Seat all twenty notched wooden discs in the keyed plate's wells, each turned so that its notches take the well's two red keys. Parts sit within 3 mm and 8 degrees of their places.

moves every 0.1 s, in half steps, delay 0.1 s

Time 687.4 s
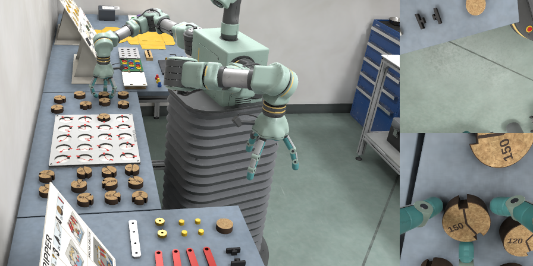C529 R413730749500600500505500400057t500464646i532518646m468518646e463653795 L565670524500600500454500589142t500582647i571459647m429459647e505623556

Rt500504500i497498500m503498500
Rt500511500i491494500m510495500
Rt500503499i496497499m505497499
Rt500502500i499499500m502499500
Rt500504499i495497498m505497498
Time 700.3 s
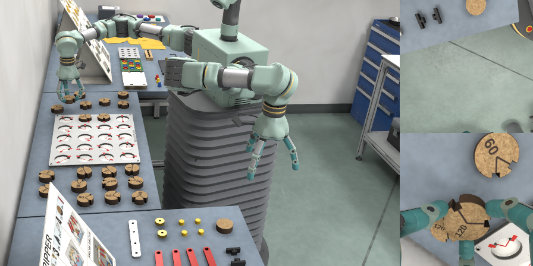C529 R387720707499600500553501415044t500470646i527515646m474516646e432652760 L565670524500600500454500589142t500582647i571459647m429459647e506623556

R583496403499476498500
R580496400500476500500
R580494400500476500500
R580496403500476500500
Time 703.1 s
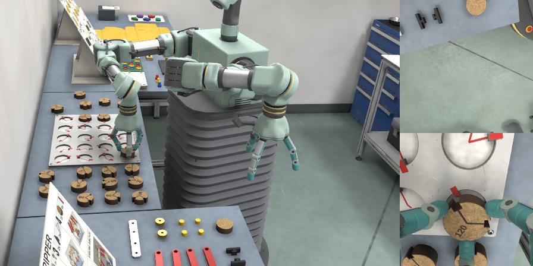C529 R459725620500600500596500473044t500470646i526515646m474516646e430658683 L566670524500600500454500589142t500582647i571459647m429459647e506623557

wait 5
R501498504
hold
hold
R500496503
hold
hold
R500498503
hold
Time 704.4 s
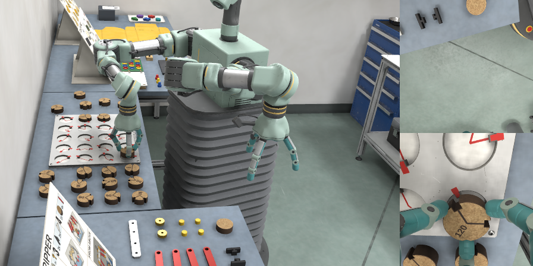C529 R458725620500600500596500473044t500470646i526515646m474516646e429658683 L566670524500600500454500589142t500582647i571459647m429459647e506623557

R500500503
R500502503
R500504503
R501506502
R501506502
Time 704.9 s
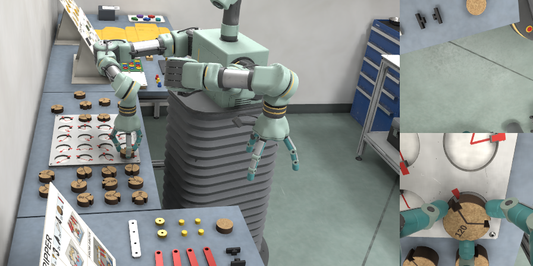C529 R458726620500600500596500473044t500470646i526515646m474516646e429659684 L566670524500600500454500589142t500582647i571459647m429459647e506623557

R501506502
R501508502
R503508503
R501508502
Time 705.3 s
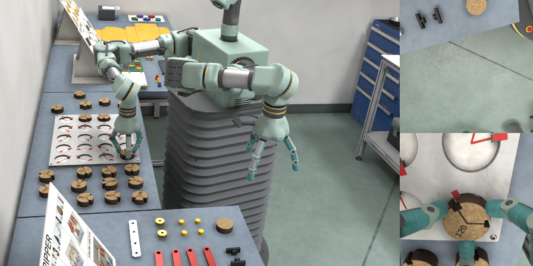C529 R458727620500600500596500473044t500471646i527516646m474516646e430660683 L566670524500600500454500589142t500582647i571459647m429459647e506623557

R501510502t500511496i484492494m515490494
hold
R501502502
hold
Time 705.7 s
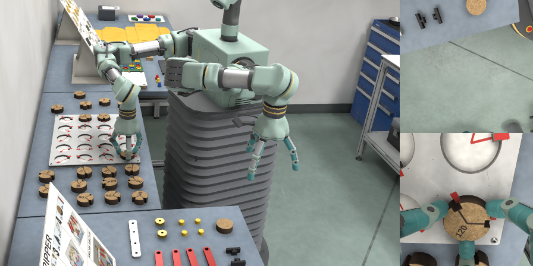C529 R458729620500600500596500473045t500470646i527515646m474516646e430660683 L566670524500600500454500589142t500582647i571459647m429459647e506623557

hold
Rt500506498i492496497m508495497
R501496502t500501500i500500501m501500500
R501486502t500499500i501501500m499501500
R501474502t500497500i502501500m498501500
R500458506t500496500i503502500m497501500
R497448515t500494500i504503500m495502500
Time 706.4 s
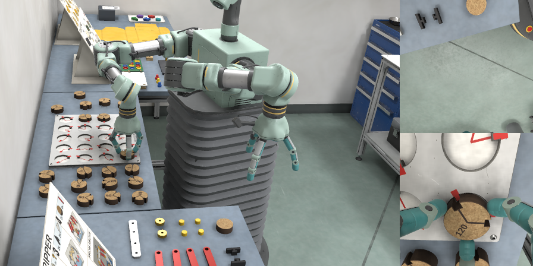C529 R458726620500600500596500473050t500467646i529517646m472517646e430658683 L566670524500600500454500589142t500582647i571459647m429459647e506623557

R492452543i503502500
R488464576i502501500
R483478601
R481486613i501500500
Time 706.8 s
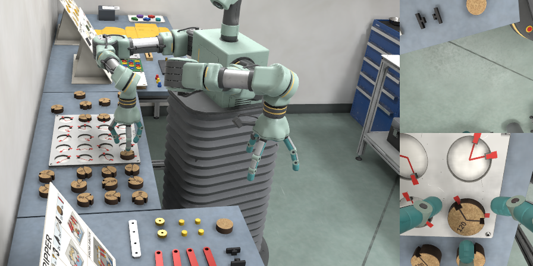C529 R456719629500600499596500473059t500463647i532519647m467519646e426654692 L566670524500600500454500589142t500582647i571459647m429459647e506623557

R479492618
R479494620502502499500
R480496622
R480498622
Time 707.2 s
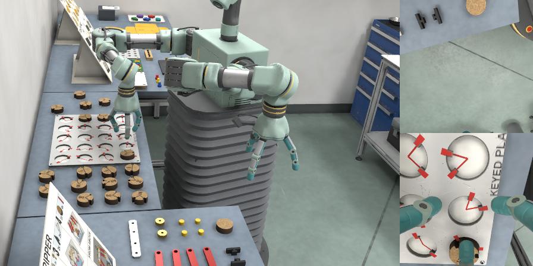C529 R453719648500600499596500472059t500462647i533519647m467519646e422653711 L566670524500600500454500589142t500582647i571459647m429459647e506623556

R482498623
R483498625
R483498625
R483498625500502500500
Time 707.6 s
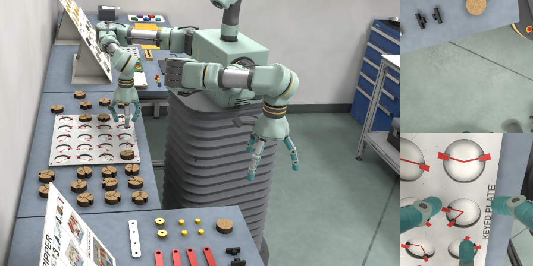C529 R449719668500600499596500472059t500462647i533519647m467519646e423653733 L566670524500600500454500589142t500582647i571459647m429459647e506623556

R480496622
R481496619
R481496616
R482496615503502500500e560486623
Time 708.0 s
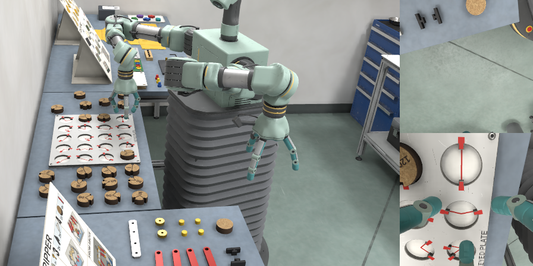C529 R446718687500600499596500471059t500462647i533519647m467519646e430652756 L566670524500600500454500589142t500582647i571459647m429459647e506623556

R479494615
R478494616
R479498618
R481502619
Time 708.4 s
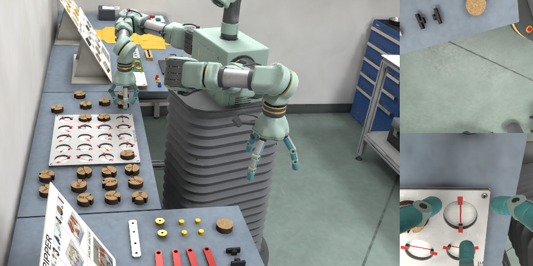C529 R442718706500600500596500471059t500462647i533519647m467519646e442650776 L566670524500600500454500589142t500582647i571459647m429459647e506623556

R481504619500502500500
R479504620
R477502622
R480500622
